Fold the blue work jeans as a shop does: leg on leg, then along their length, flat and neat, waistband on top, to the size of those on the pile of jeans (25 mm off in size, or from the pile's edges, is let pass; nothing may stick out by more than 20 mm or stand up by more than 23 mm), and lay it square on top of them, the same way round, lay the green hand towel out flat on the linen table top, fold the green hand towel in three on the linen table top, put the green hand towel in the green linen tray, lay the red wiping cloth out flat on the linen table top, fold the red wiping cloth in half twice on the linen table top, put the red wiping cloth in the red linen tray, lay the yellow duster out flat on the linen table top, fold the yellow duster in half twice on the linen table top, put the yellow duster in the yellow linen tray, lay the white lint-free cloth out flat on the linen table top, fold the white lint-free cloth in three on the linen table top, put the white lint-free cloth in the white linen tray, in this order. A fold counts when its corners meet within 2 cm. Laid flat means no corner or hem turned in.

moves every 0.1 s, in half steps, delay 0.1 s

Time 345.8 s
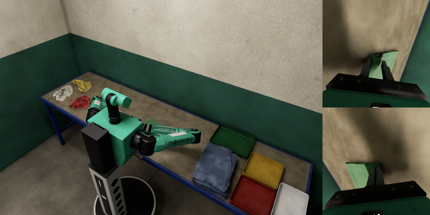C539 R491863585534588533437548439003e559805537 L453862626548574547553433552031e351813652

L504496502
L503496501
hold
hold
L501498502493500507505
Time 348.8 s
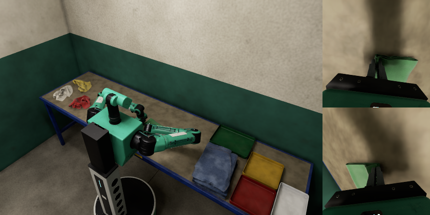C539 R491863585534588533437548439003e559805537 L455864627508599508571489570006e365804657

hold
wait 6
R502484499 L500484500503500498500
R504466502e507474500 L503466501505500494500
R509452506498500504500e512464496 L509452506507500493500
R515446511496500505500e516460491 L514446513509500492500
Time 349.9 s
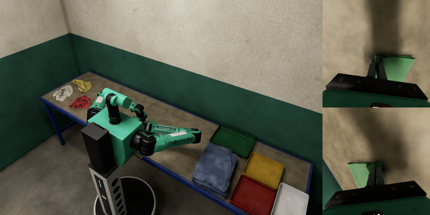C539 R491861586534588533437548439003e559803537 L455862627509599509571487569006e364803658

R520448518493500507500 L519450516505500494500
R522450521491500508500 L522450521505500497500
R517460517493500507500 L518460519503500498500
R514470513495500506495 L514470513
R506484505 L506486505502500499500
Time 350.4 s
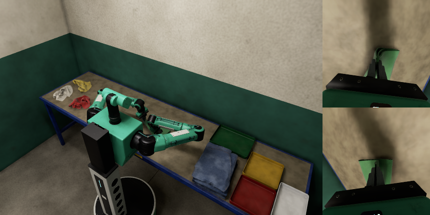C539 R496847591528592528434540436002e563793534 L460848632515598514570479568006e366797659

L503494501
L499498498
hold
hold
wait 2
R490502492503502498514 L491508494502502496500
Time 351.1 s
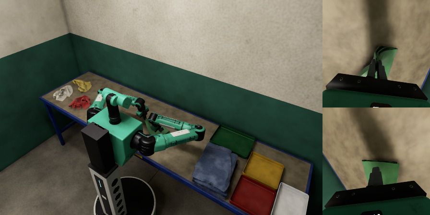C539 R497845591527592527434538436000e564792533 L461846632515598515570479568006e367796659

R482506488505502494513 L483516493505502494500
R471510483506504491500 L473524489509504492500
R465512481508504490508 L469532487509504489500
R462514480509504489500e471504549 L468534486509504489500
R463514482511504488513e467486557 L471530486509504489500
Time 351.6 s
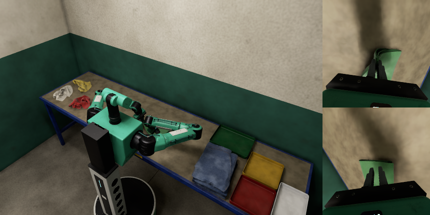C539 R491848588534589531435546440021e560795539 L455853630522595520570470565006e360800658

R463516485513502486500e459480564 L479528490510502490500
R461518486513502486506e450482571 L484526491510502490500
R461520486513500484500e440486575 L487526492509500489500
R461520486513500484503e436488573 L488524494509500489500
R466516487511500488500e443492559 L489520495509500492500
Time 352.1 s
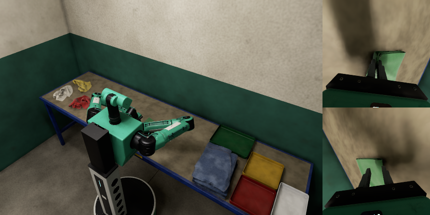C539 R481853584546579541441561447036e548791558 L450860628532591528567458561006e351805655

R476510490507500493500e458496538 L492514496505500494500
R489504495e478496518 L498506497
R498500497502500499500 L501500497502500499500
hold
hold
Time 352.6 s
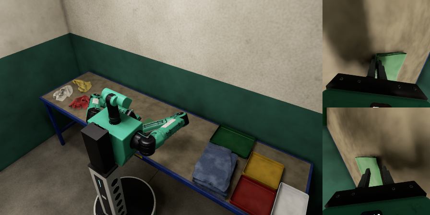C539 R476855583550574545444567451036e538790567 L449863628535588531566453559006e348807654

L499498496499500503504
L498496494498500504513
L498496494496500505500
L498496494496500505509
L498494494496500505500
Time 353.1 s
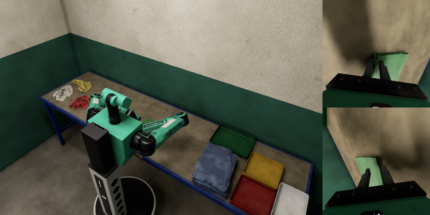C539 R476855583550574544444567451036e538790567 L448863627533590529567456560019e349807654

L498494494
L493494490502500499500
L488492486505500494504
L485490486508500490500
L485490486508500490500
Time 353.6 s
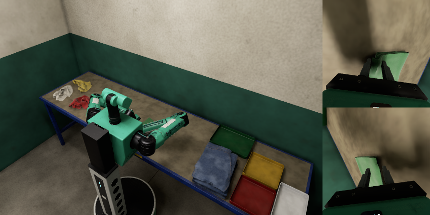C539 R476855583550574544444567451036e538790567 L446862625534589530567455559032e348807654

L487490485509500492500
L487492485509500492503
L492488488511500488500
L495484493515500483500
L498486497516500484500
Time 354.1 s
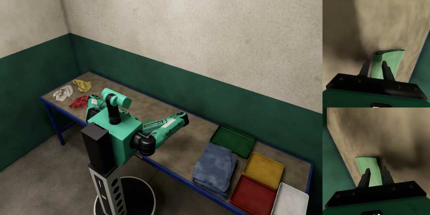C539 R476855583550574544444567451036e538790567 L443859622543582538561443555035e343808652

L498492497509500492500
L501496497
L501498497502500499504
hold
L501498497500500500500
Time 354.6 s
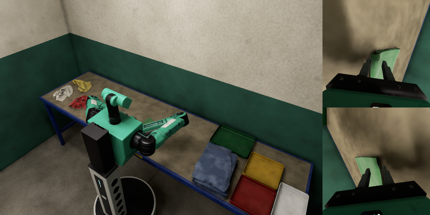C539 R476855583550574544444567451036e538790567 L443858622547577542558436551039e340810650

L501498497500500500497
hold
hold
hold
R501500497498500501500e502490499 L501498497494494502500
